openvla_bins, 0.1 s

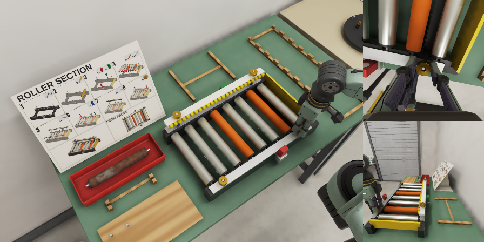R 401 19 1019, 2 55 84, 69 -61 38, 26. Base. Camera 1815, -2 -55 -84

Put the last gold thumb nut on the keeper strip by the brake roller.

128 128 128 129 149 160 34 128 128 128
